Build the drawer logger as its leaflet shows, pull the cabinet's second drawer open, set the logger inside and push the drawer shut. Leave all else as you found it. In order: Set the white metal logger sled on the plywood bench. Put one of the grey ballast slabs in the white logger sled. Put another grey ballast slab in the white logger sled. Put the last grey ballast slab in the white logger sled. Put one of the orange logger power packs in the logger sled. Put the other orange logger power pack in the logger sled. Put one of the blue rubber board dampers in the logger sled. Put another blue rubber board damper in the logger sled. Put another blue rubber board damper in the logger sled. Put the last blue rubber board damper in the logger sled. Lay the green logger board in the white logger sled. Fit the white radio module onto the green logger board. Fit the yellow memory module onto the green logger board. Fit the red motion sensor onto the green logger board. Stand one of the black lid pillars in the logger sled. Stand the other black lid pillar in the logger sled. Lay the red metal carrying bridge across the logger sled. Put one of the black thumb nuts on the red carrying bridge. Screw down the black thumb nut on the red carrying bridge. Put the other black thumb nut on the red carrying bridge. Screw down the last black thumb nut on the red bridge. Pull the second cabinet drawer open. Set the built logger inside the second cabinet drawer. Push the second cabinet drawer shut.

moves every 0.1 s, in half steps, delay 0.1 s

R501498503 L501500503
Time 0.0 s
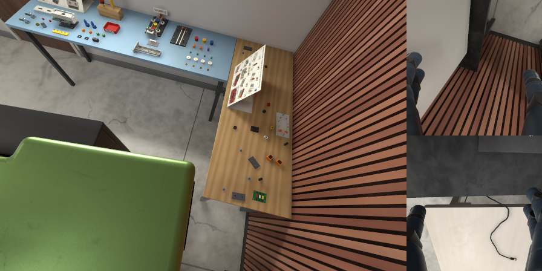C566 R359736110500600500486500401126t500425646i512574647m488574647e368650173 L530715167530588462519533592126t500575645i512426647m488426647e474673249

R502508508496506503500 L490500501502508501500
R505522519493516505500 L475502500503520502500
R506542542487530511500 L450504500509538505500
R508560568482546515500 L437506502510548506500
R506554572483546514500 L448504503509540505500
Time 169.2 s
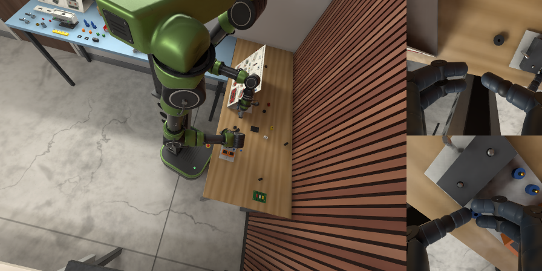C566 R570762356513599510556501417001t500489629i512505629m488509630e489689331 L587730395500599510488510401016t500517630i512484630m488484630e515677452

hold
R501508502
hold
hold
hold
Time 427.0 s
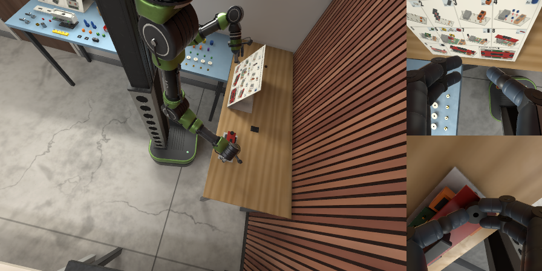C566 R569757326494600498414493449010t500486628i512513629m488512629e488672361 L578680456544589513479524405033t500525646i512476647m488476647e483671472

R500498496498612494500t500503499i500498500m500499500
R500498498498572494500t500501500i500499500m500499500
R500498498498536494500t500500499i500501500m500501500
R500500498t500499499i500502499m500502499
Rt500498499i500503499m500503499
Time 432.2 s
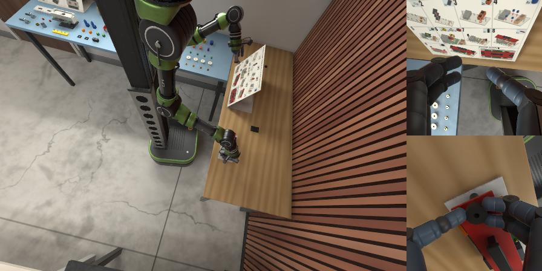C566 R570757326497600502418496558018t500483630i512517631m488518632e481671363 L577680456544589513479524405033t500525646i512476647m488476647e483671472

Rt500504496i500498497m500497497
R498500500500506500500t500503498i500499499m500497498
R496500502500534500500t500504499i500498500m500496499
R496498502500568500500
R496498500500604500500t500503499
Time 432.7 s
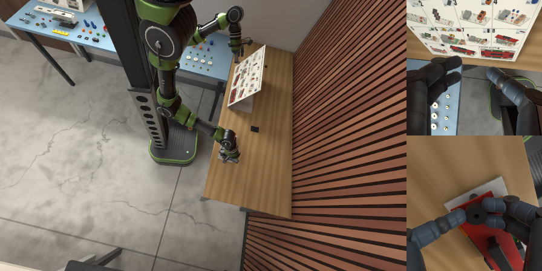C566 R570757326497600503424496565018t500482628i512517630m488517630e482672363 L578680456544589513479524405033t500525646i512476647m488476647e483671472

R496498498500626500500t500504498i500498499
R496498498498642500500t500505498i500497499
R494498498498650500500t500506498m500497499
R494498500498654500500
R494500500498656502500
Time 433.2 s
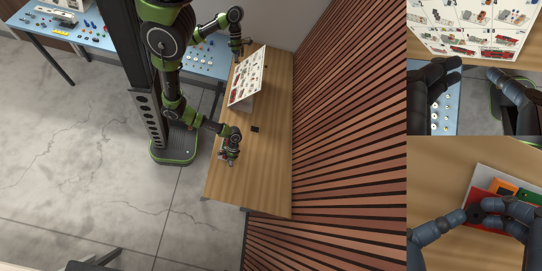C566 R569757326501600506502494600016t500483628i512516630m488516630e491672360 L577680456544589513479524405033t500525646i512476647m488476647e483671472

R494500502498658504500i500496498m500496498
R494498502498656504500t500505498i500496499m500495498
R494498504500656504500
R494498504500654504500
R494498504500654502500
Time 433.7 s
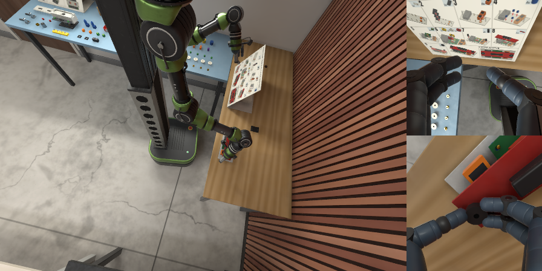C566 R569757326505600502589495544015t500484628i512515630m488516630e505670355 L578680456544589513479524405033t500525646i512476647m488476647e483671472

R496498504500654502500
R496498504502654502500
R496498504502654502500
R498498504502654502500
R498498504502656500500
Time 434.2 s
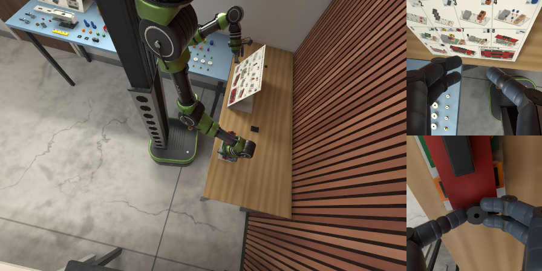C566 R569757326504600497582495443015t500484628i512515630m488516631e507670352 L578680456544589513479524405033t500525646i512476647m488476647e483671472

R498498502502656500500
R498498502502656500500
R498498502500656500500
R498498502500656498500
R498498500500656498500
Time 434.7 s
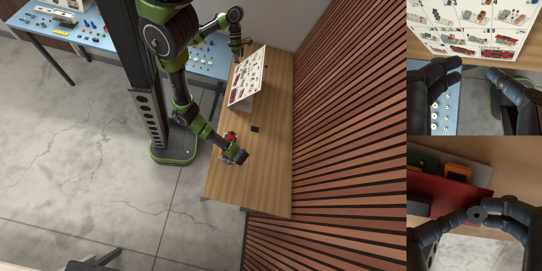C566 R569757327498600496489495401013t500485628i512515630m488515630e498671355 L577680456544589513479524405033t500525646i512476647m488476647e483671472

R500500500500656498500t500505498i500495497
R500500498498656498500i500496498
R500498498498656498500t500505498i500496499m500497499
R498498498496646496500
R498498498496634496500
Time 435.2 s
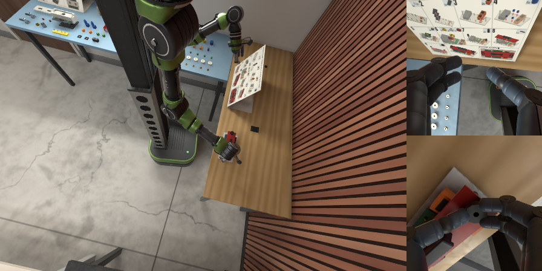C566 R570757326494600500407494463010t500486628i512514630m488512630e486672363 L578680456544589513479524405033t500525646i512476647m488476647e483671472

R498498498496602494500t500503499i500498499m500499499
R500498498496562494500t500501500i500499500m500500499
Rt500500499i500501499m500501499
R498498498498510498500t500499499i500502499m500502499
Rt500498499i500503499m500503499
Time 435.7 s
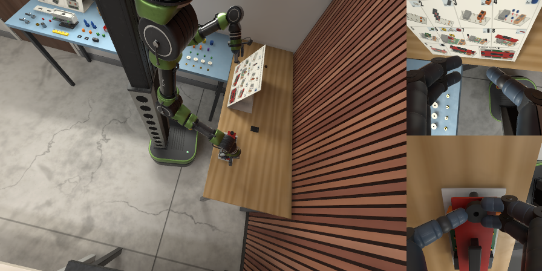C566 R570757326496600502402496517015t500484629i512516631m488514630e481671364 L577680456544589513479524405033t500525646i512476647m488476647e483671472

Rt500494500i500506500m500507500
R498498500t500493501i500507500m500508500
Rt500494501m500507501
Rt500498501i500502500m500503501
Rt500499501
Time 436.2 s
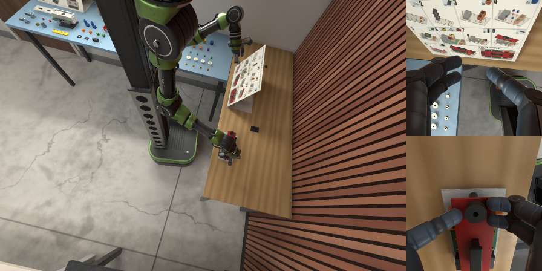C566 R570757326496600501402496518029t500476629i512523630m488523630e481671364 L578680456544589513479524405033t500525646i512476647m488476647e483671472

R498498500500482500500
R498494500500448500500m500499500
R498492500500412500500
R498490502500382500500
R500490502500362498500
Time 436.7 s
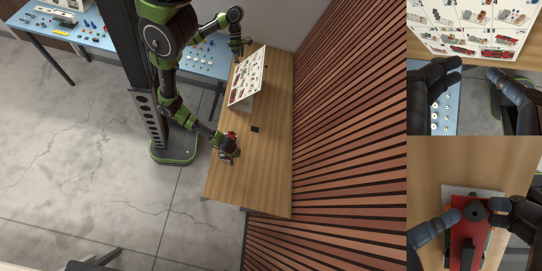C566 R569756326495600500401495489031t500476630i512524630m488523631e484672364 L577680456544589513479524405033t500525646i512476647m488476647e483671472

R502492502502350498500
R500494502502346498500
R500496504502344498500
R498498502502344500500
R496498502502344502500
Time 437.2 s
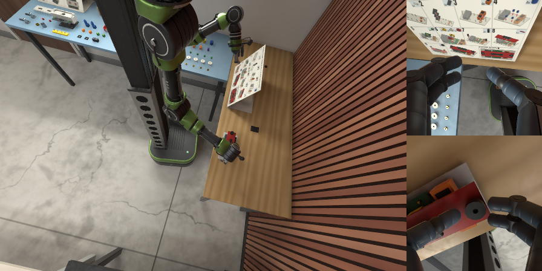C566 R569755326498600495449495414031t500476630i512524630m488523631e492672358 L578680456544589513479524405033t500525646i512476647m488476647e483671472

R494498500502346504500
R494498500502346504500
R494498498500346504500
R494498498500346502500
R496498498500346502500
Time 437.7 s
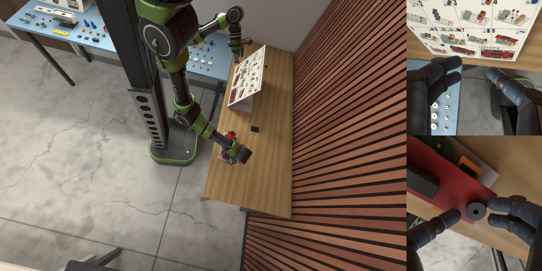C566 R569755326503600496552495415031t500476630i512524630m488523631e504670352 L578680456544589513479524405033t500525646i512476647m488476647e483671472

R496498500500346504500
R496496500498344504500
R498496500498344502500
R498496500498344502500
R498498500498346502500
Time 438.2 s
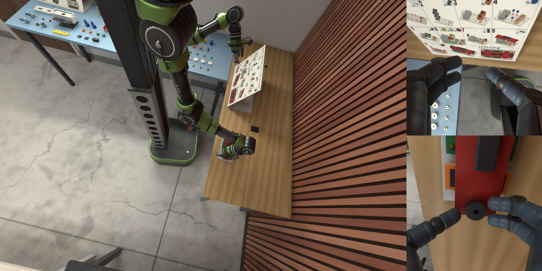C566 R569755326505600501599495516031t500476630i512524630m488523631e505670355 L578680456544589513479524405033t500525646i512476647m488476647e483671472

R498498498498346502500
R498500498498346502500
R498498498498344500500
R496502502498344500500i500501501
R498502502498344498500
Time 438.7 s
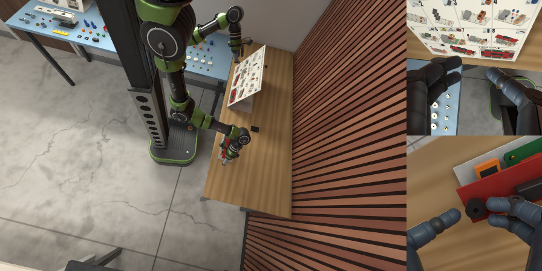C566 R569755326501600505533495594030t500476630i512522630m488523631e493672359 L577680456544589513479524405033t500525646i512476647m488476647e483671472

R500504504498346498500m500501500
R500506504500350498500
R502508502500362496500
R504506500500382496500
R502504498498422494500
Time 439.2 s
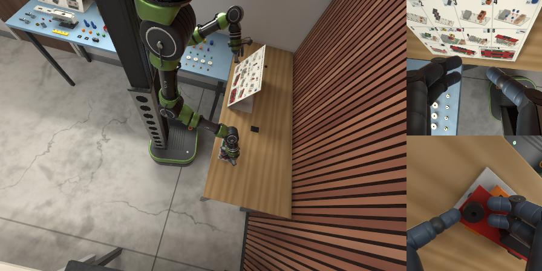C566 R569756326495600504443494582030t500476630i512523631m488523630e483672362 L577680456544589513479524405033t500525646i512476647m488476647e483671472

hold
hold
R500502500502496498500
hold
hold
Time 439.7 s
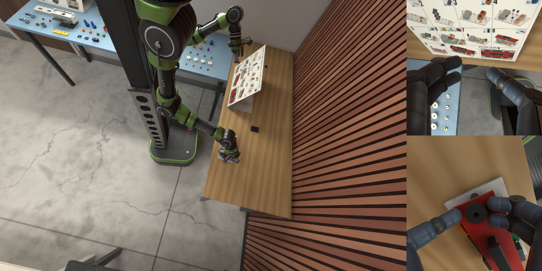C566 R569757326497600501418496557029t500477629i512523631m488523630e481671363 L577680456544589513479524405033t500525646i512476647m488476647e483671472

hold
Rt500500501i500499500m500499500
Rt500508501i500491500m500491500
Rt500501500i500499500m500499500
Rt500507497i500495498m500495498
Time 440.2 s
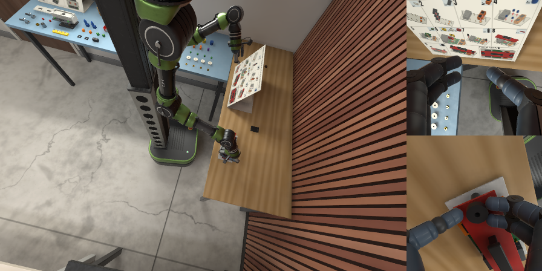C566 R570757326497600502418497557022t500480629i512519631m488519631e481671363 L577680456544589513479524405033t500525646i512476647m488476647e483671472

Rt500512493i500490495m500490495
Rt500516491i500487494m500487494
Rt500513493
R496498502500522500500i500490496
R494498500500556500500
